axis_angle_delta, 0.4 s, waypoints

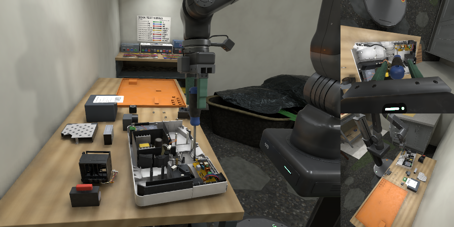R 463 27 190, -4 23 -97, -26 94 23, 58. Camera 566 523 379, -7 -91 -41, -100 6 5

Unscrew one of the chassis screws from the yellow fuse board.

position: -0.1 0.0 0.1; rotation: 0.13 -0.52 0.85 0.2; gripper: 0.0
